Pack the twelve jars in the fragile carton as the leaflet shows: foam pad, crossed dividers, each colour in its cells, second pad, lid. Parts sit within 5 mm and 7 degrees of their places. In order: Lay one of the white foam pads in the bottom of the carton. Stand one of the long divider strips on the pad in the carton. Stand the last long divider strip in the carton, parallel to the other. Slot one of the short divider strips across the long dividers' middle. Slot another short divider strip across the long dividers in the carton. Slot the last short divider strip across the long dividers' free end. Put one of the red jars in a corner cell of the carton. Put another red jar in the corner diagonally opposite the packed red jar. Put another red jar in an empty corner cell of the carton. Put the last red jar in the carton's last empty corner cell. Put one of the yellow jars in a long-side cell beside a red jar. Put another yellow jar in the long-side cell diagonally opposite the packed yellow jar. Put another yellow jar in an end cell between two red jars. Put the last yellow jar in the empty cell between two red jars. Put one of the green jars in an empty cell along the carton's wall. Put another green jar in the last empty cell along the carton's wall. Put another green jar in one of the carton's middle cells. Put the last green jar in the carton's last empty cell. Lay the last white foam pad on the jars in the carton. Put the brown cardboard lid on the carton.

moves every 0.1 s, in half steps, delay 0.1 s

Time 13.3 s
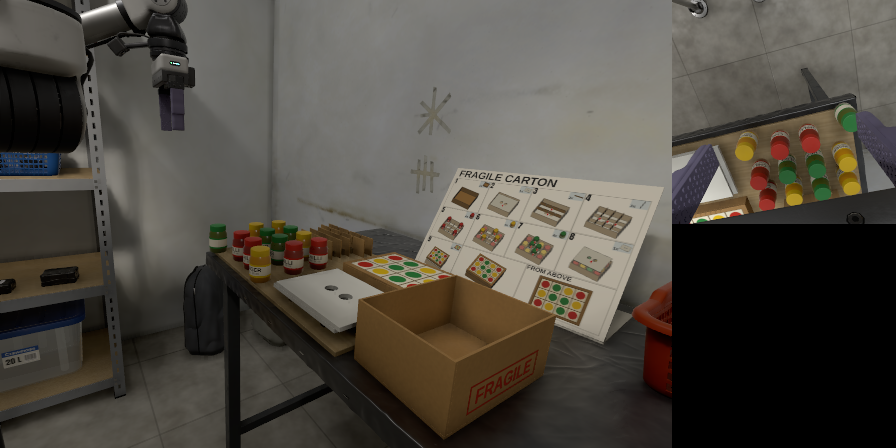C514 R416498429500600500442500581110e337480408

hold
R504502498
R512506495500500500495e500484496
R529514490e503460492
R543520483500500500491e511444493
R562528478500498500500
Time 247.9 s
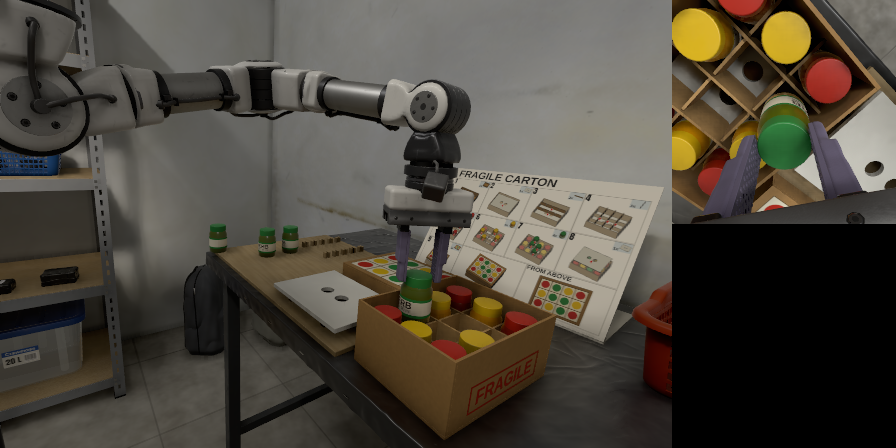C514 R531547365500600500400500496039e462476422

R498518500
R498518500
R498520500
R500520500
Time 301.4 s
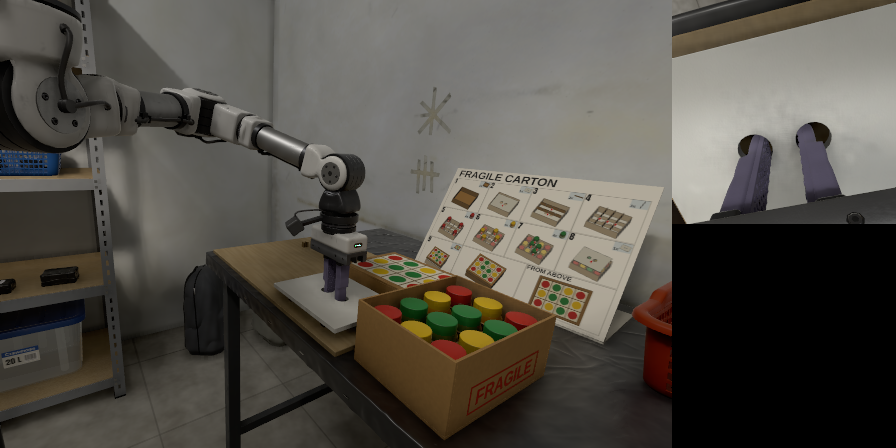C514 R503571399500600500440500580017e426488441

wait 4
R500494500
R500488500
R500482500
R500478500
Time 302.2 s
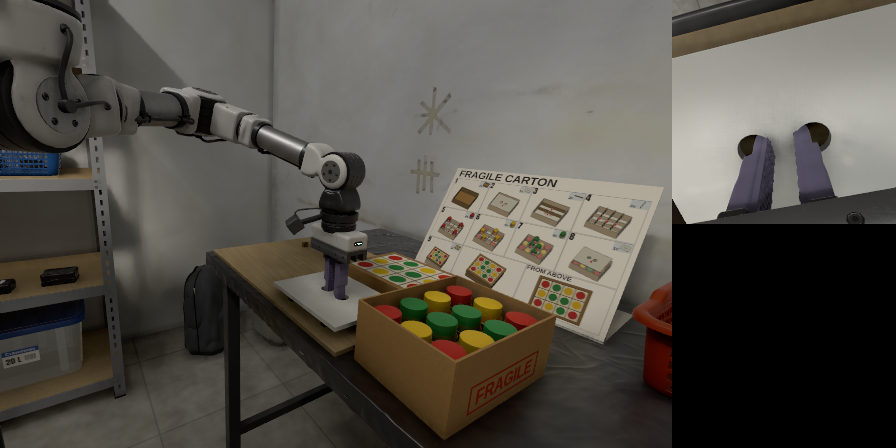C514 R503570399500600500440500580017e426487441

R500470500
R500462502
R500450502
R500440500
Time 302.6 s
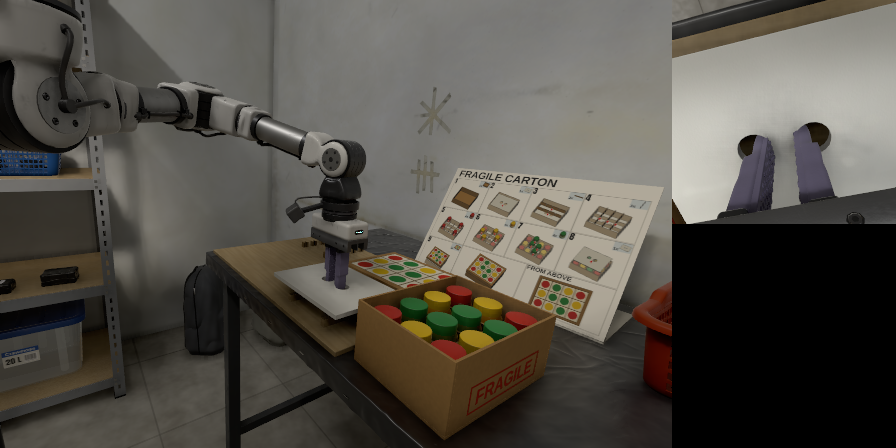C514 R503565399500600500440500580017e425484441

R500432498
R500432498
R502438498500498500500
R504450496500494500500
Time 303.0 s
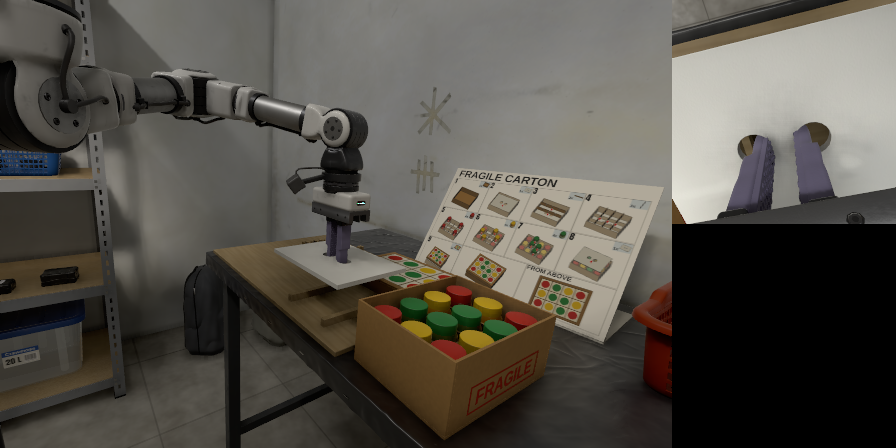C514 R503552398500600500440500580017e424478440

R513468487500486502500
R522484477500478502500
R526496474500474500500
R528502474500472498500
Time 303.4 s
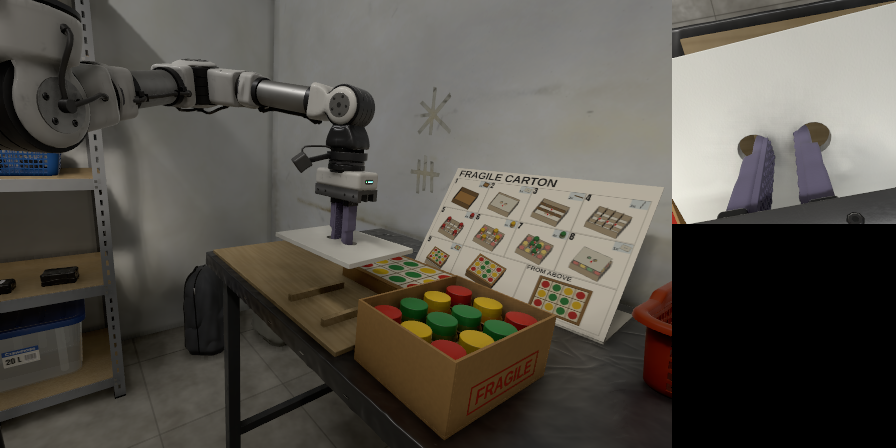C514 R505544396499600500433500574017e426473439

R528502472500470500500
R530502472500470500500
R528500472500470500500
R528500472500470498500
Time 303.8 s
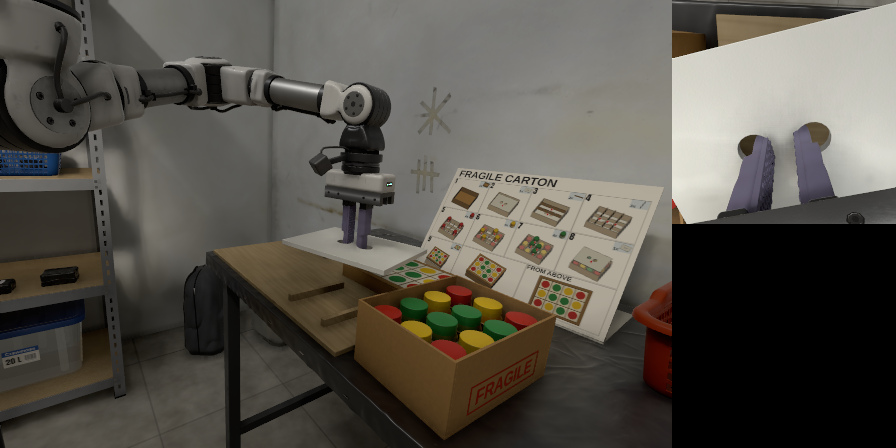C514 R511545391500600500419500559017e434472436

R526500472500470500500
R528500472500472500500
R528500472500472500500
R528500472500470498500
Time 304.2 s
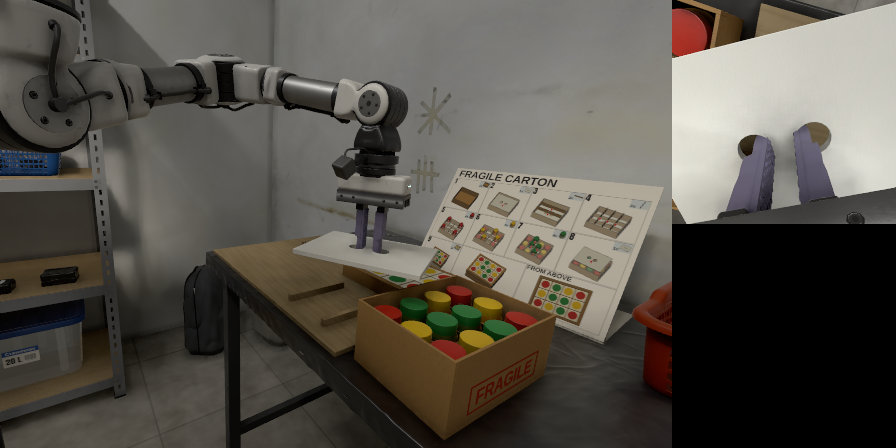C514 R516545385499600500409499541017e441472433

R530500472500470498500
R530500474500470500500
R530500474500470500500
R528500474498470500500
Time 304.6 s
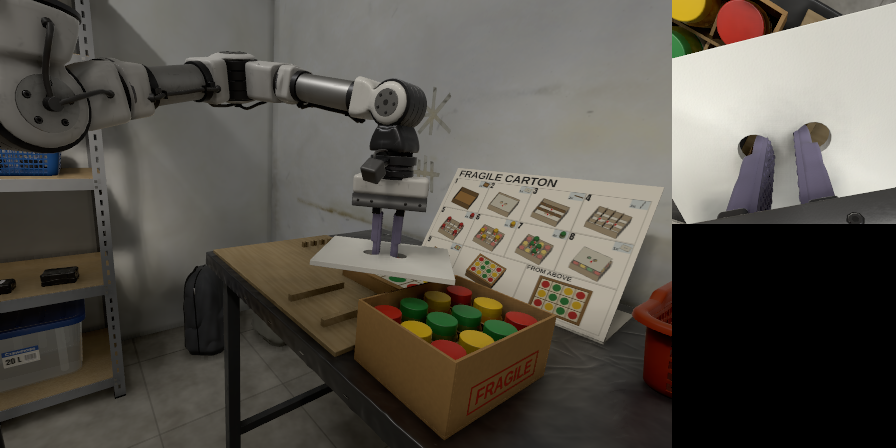C514 R522545380500600500402500521017e449471430

R526500472498472498500
R526500472500472500500
R528500472500470500500
R528502472500470500500
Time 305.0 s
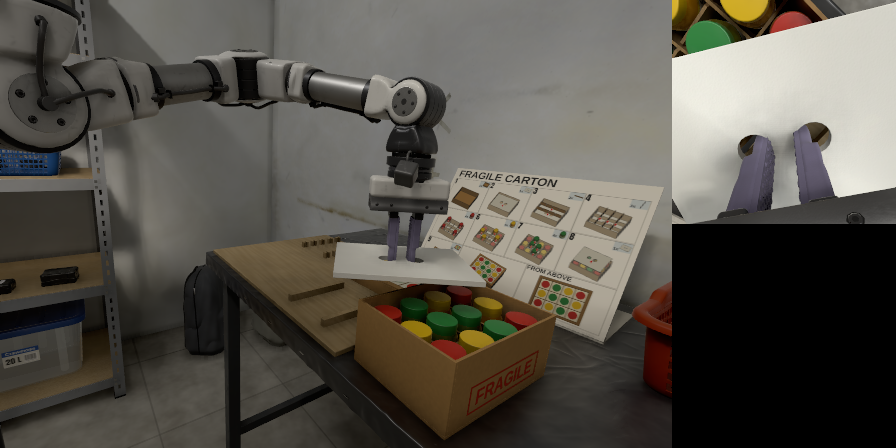C514 R528545374500600500400500501017e455471426

R528502472500470500500
R528502470500470500500
R528502470500470498500
R526502472500472498500
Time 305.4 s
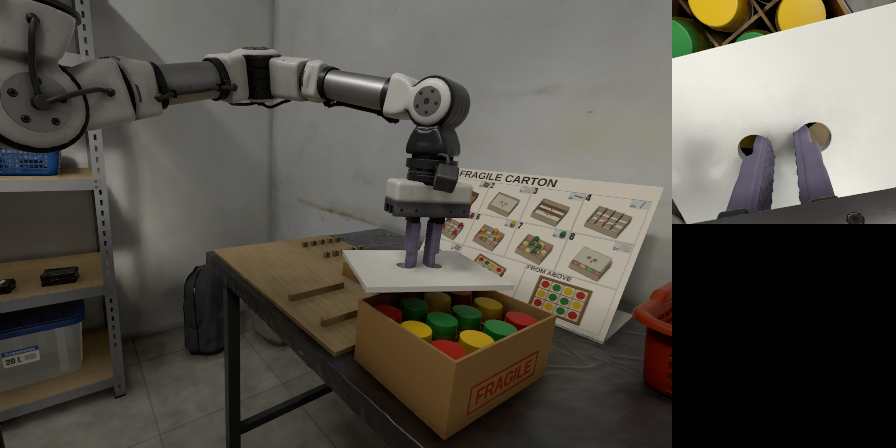C514 R533545368500600500402500480017e462471421

R526500472500472500500
R528500472500470500500
R528502472500472500500
R526502474500474500500
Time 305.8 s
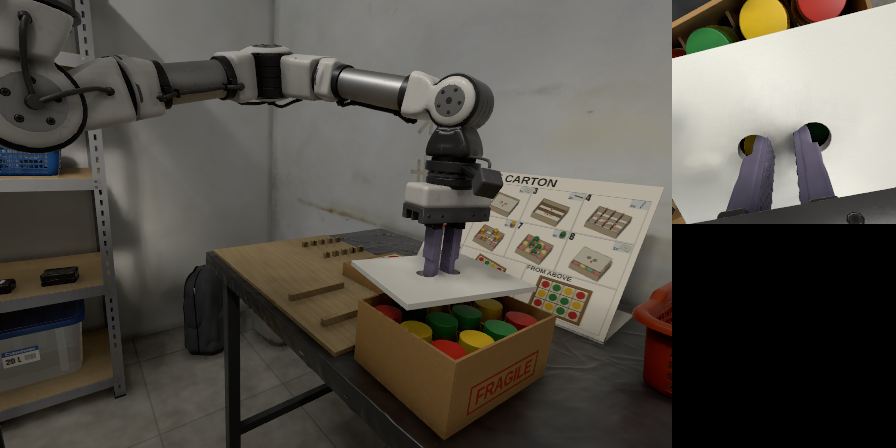C514 R539545363500600500408500460017e468471416

R521504479500478500500
R515508487500484498500
R508512495500492498500
R504514496500496500500
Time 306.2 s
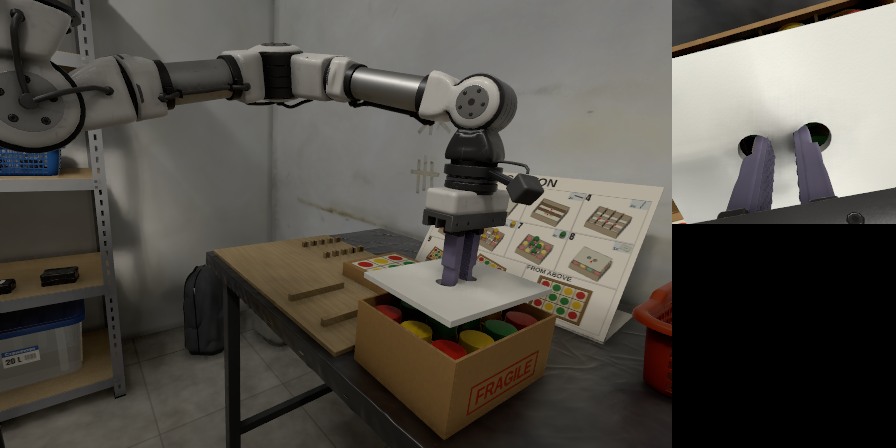C514 R543546358500600500416500446017e472471412

R502518498
R500522500
R500522500
R500518500
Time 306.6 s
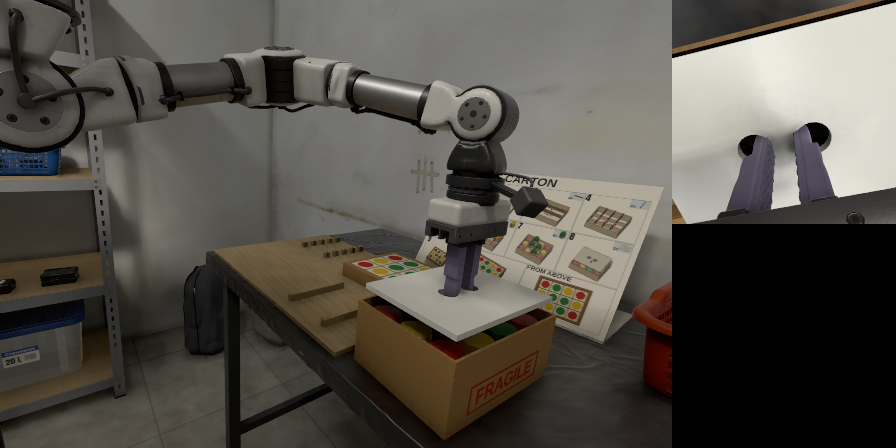C514 R544550358500600500417500445017e473473411

R500510498
hold
hold
hold
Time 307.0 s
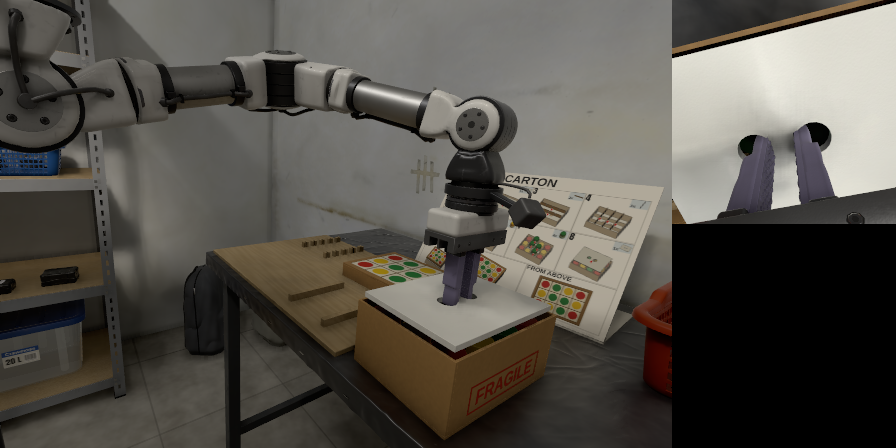C514 R544552358500600500417500445017e473474411

R500502502
R500504502
R500506502
R500508500
R500510498
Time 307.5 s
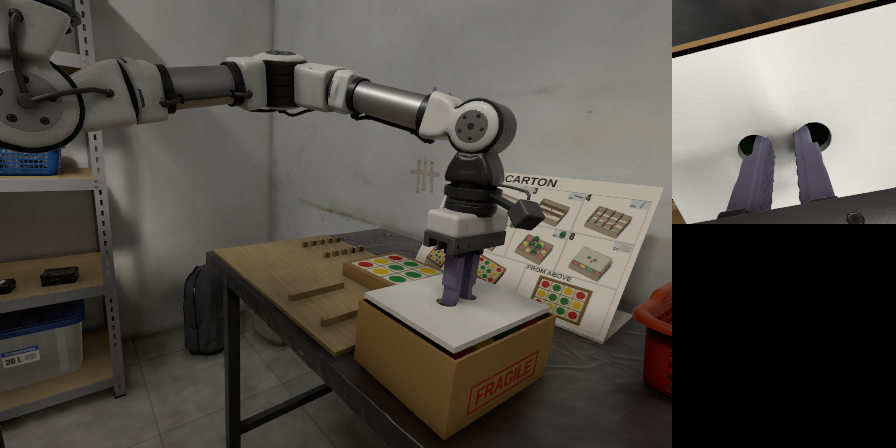C514 R544553358500600500417500445017e473474411

R502512498
R502510500
R500510502
hold
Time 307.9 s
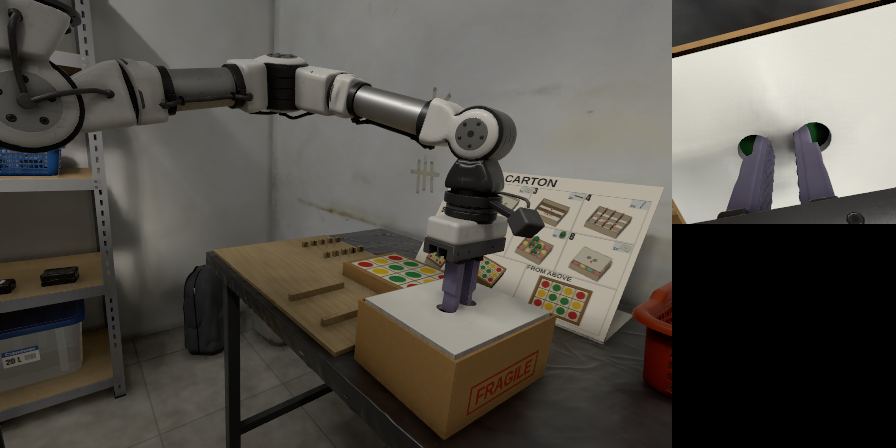C514 R544555358500600500417500445017e474476411

R500506502
R500502500
hold
hold
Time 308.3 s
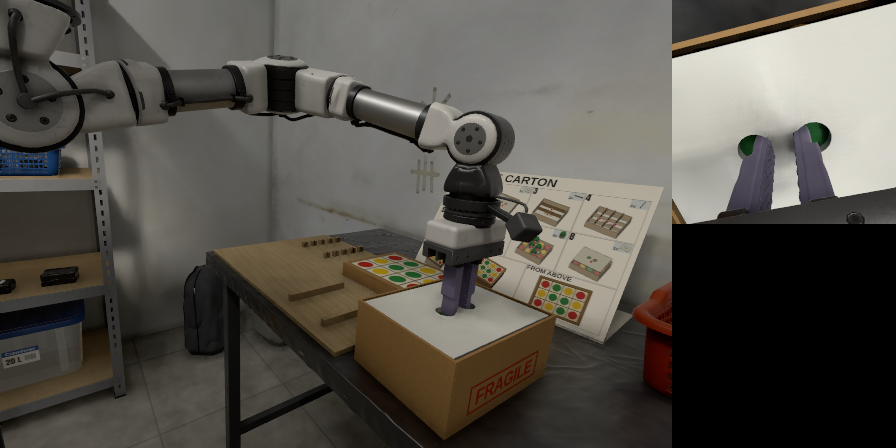C514 R544556358500600500417500445017e474476411

R500500500500500500514
R500500500500500500510
hold
hold
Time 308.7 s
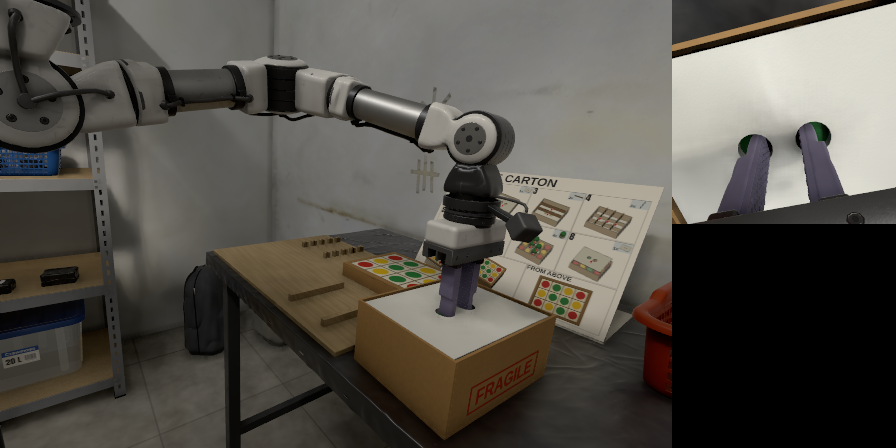C514 R544556358500600500417500445031e474476411

hold
hold
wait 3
R500494500
R500488500
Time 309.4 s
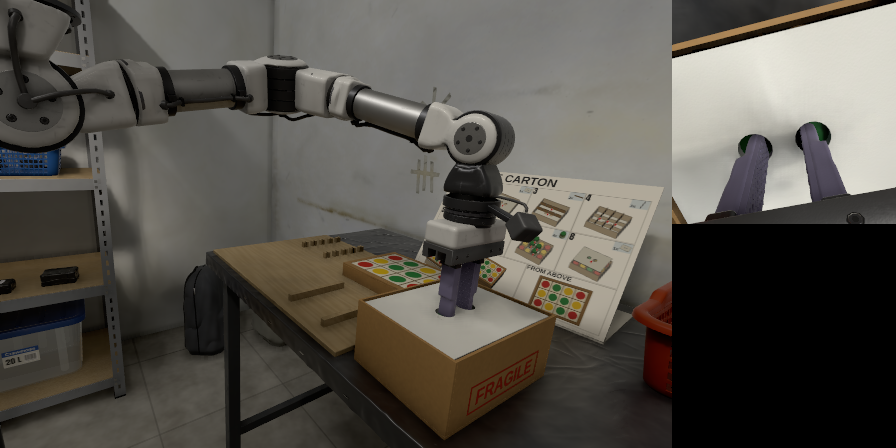C514 R544556358500600500417500445027e474476411

R500482500
R500480500
R500470500
R502462506500498500540
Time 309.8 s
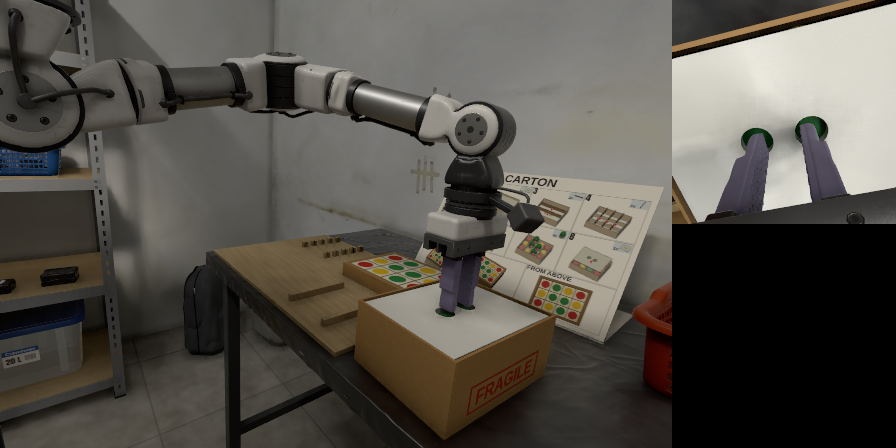C514 R544553358500600500417500445027e473475411

R506466526500498500540
R511480547500498500540
R516496565500498500540
R517504573500498500540
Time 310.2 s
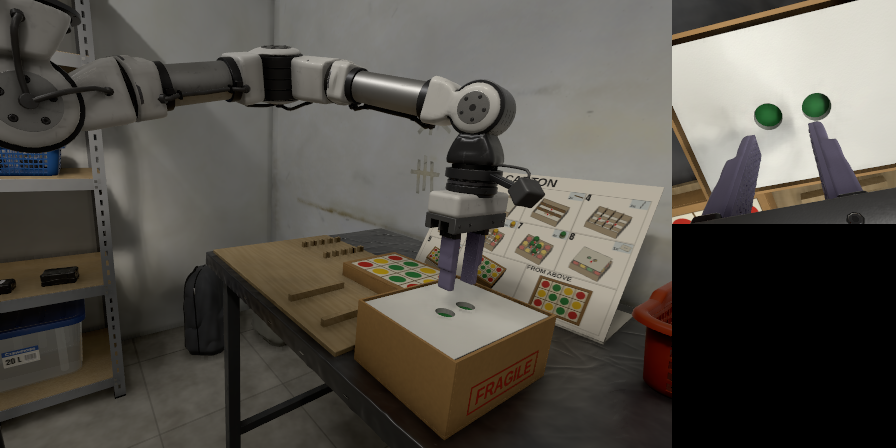C514 R545547363500600500417500444047e471472413

R518506581500498500540
R520504582500498500535
R520504584
R520506582500498500500
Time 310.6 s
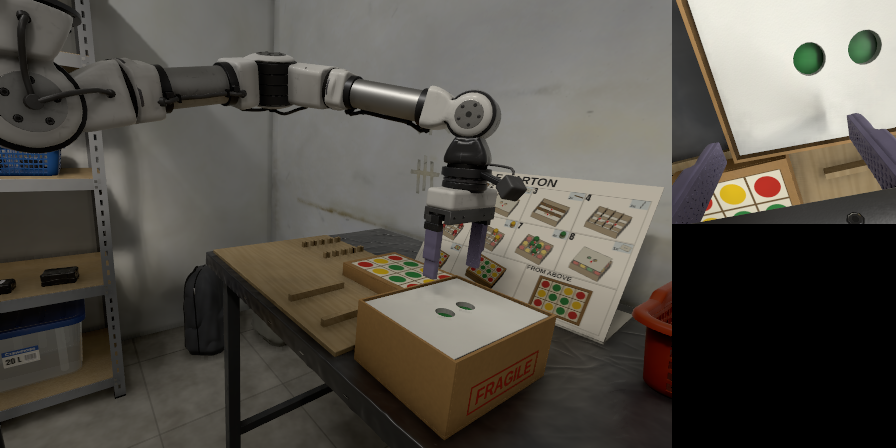C514 R548547378500600500418500443104e468474417

R518506581500496500500
R520504582
R519504579
R517506575502498500500
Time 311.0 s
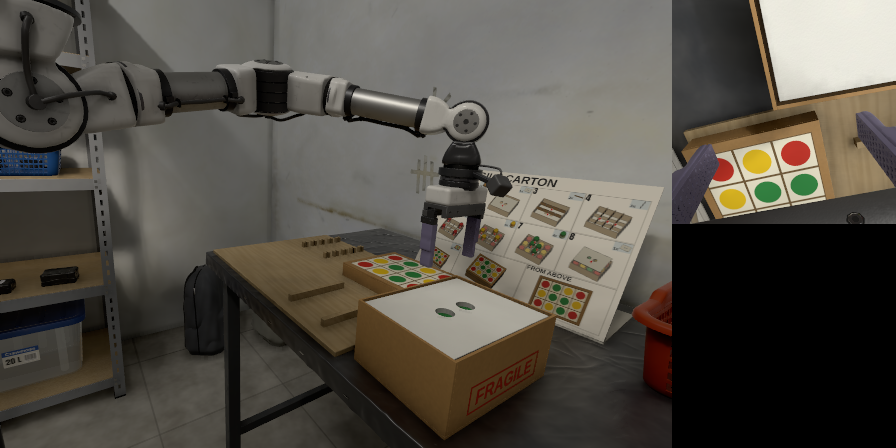C514 R552548395500600500419500441110e466477419

R514512563
R511518547500498500500
R506526528
R503532514
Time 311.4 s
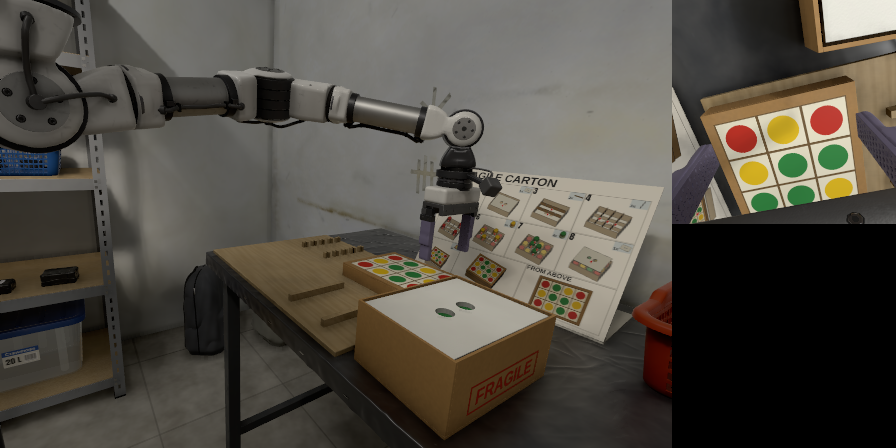C514 R555550408500600500420500440110e466480420

R502536506
R500540502
R498544500
R498544498
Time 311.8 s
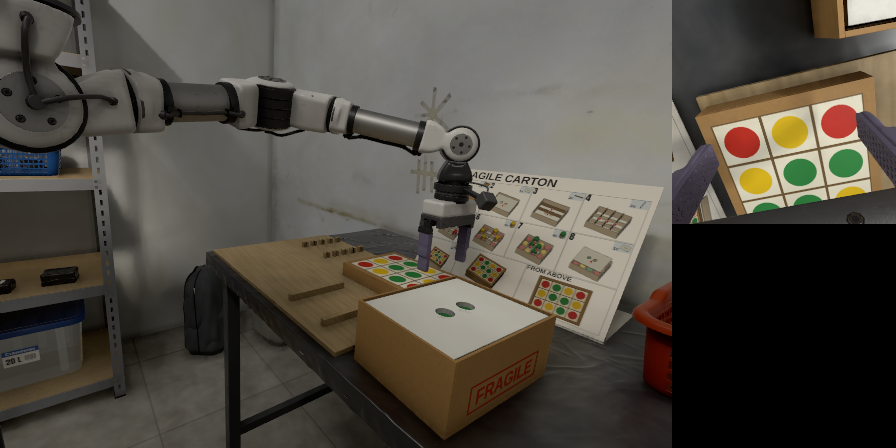C514 R555558410500600500420500440110e467484420

R500536498
R502526498
R502514500
hold
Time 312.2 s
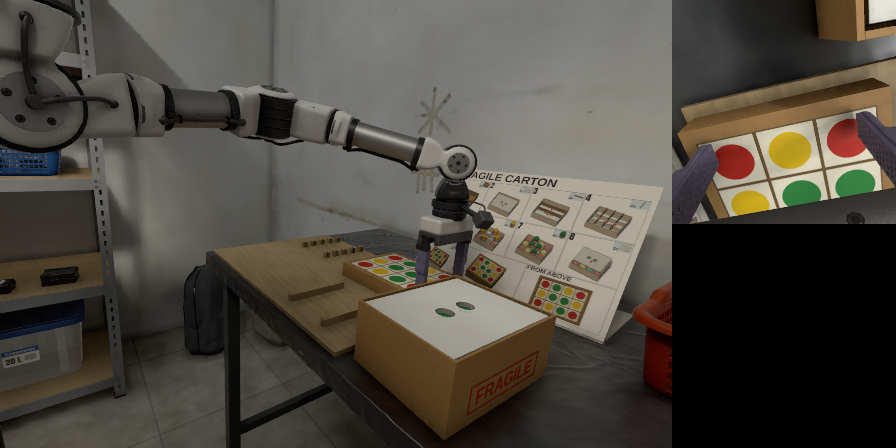C514 R555565410500600500420500440110e468488420

hold
hold
R498502500
hold
R500506500
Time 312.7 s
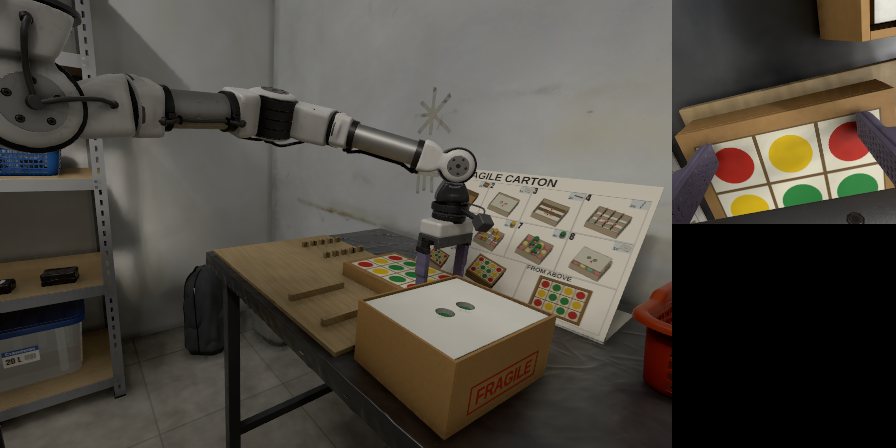C514 R555566410500600500420500440110e468488420

R502506500
R500508500
R500508500
R498506502500498500500
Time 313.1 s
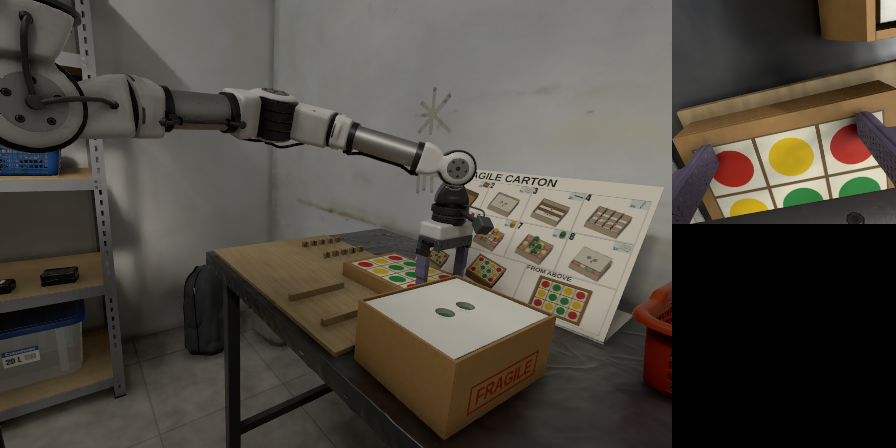C514 R555567410500600500420500440110e468489420

R496506504
R491506509500496500500
R489506513500492500500
R487506515500490500500
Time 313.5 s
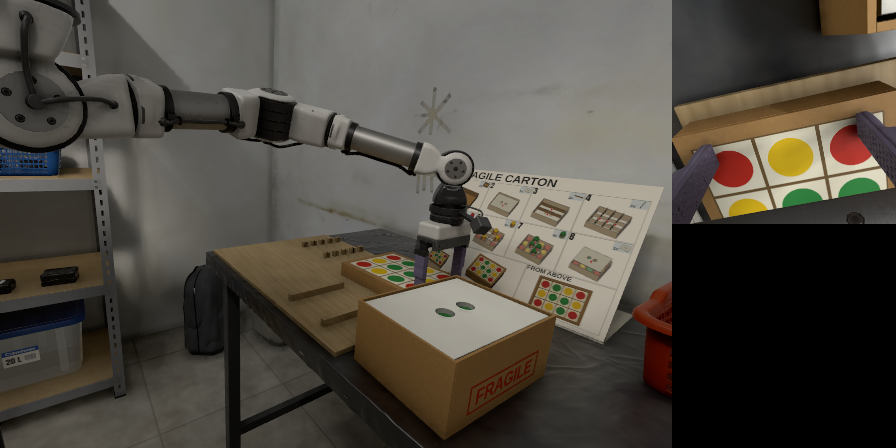C514 R554567411500600500421500439110e467489421

R487506513500490500500
R487506515500490500500
R489506513500490500500
R489506513500490500500
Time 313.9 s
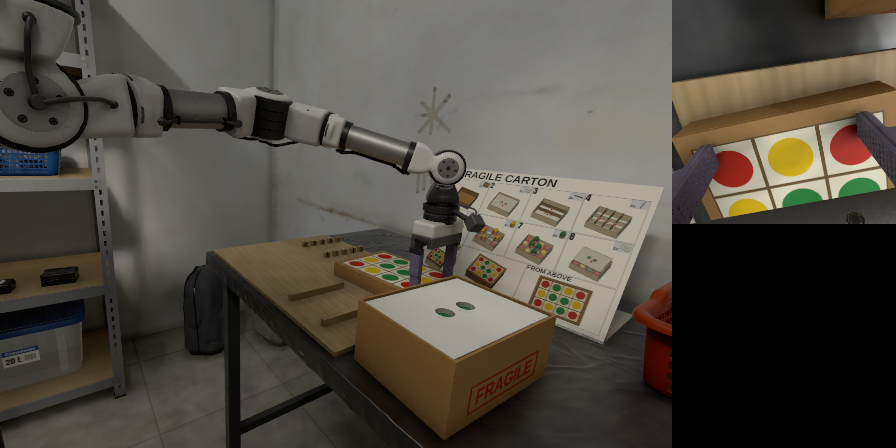C514 R552567413500600500426500433110e465488423

R489506515500490500500
R491506515500492500500
R493508514500492500500
R493508514500490500500
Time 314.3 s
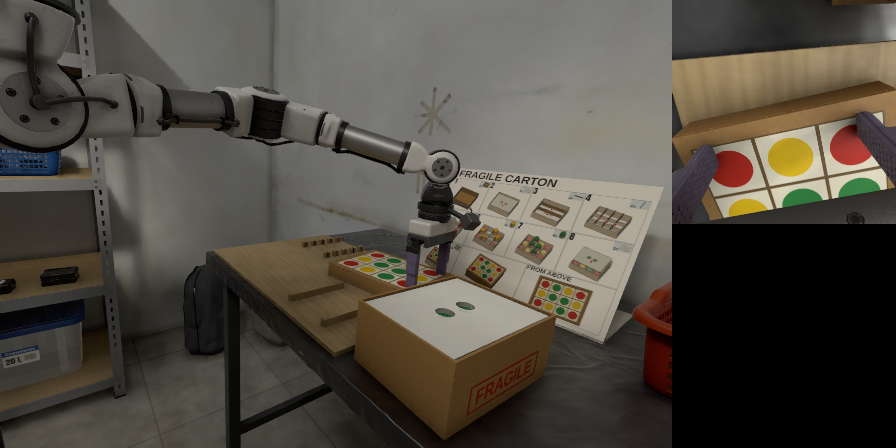C514 R550567416500600500430500429110e463488424

R493508516500490500500
R495508516502490500500
R497508514502490500500
R497506516500490500500
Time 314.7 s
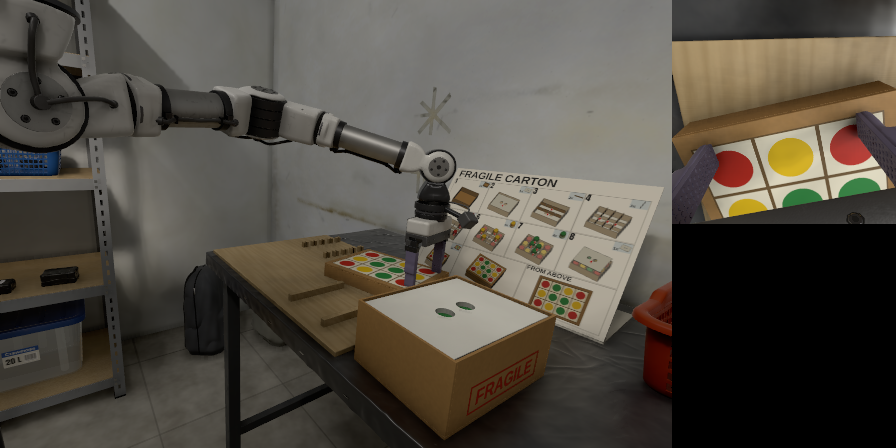C514 R549567418500600500435500424110e462488425

R497506516500490500500
R497506514500490500500
R497506512500490500500
R497506514500488500500
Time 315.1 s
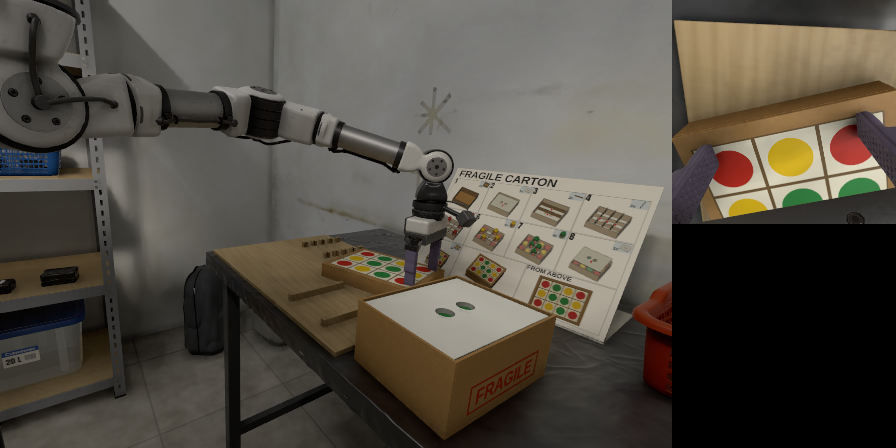C514 R549567421500600500440500420110e461488425

R497506514500488500500
R497506512500490500500
R499508512500490500500
R499506514500490500500
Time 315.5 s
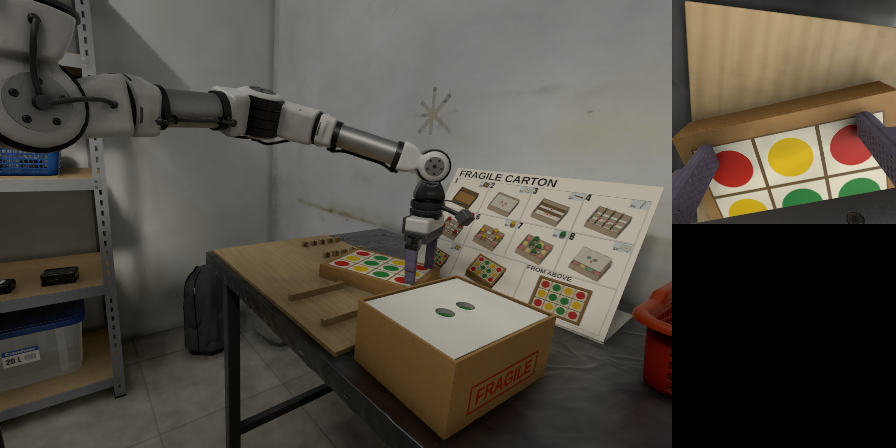C514 R548567423500600500445500416110e460488426

R497506512500492500500
R497506508500494500500
R498506506
hold
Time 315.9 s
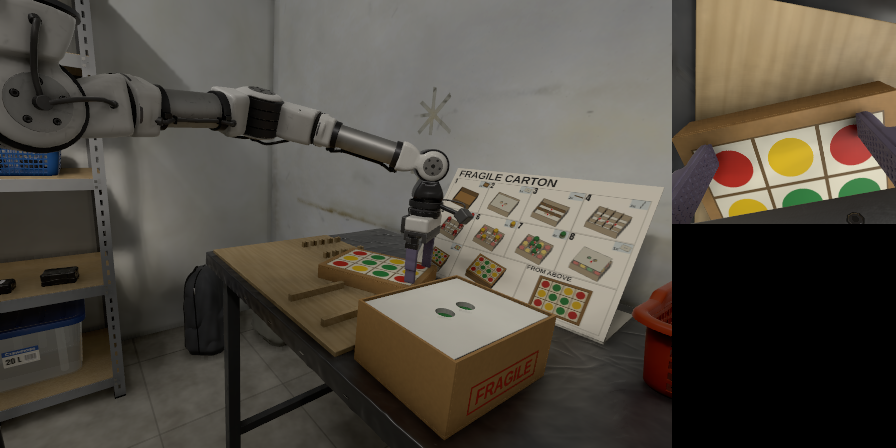C514 R548567424501600500449500414110e460488426

R498506504502498502500
hold
hold
R500506502500498500500
R500506504500496500500
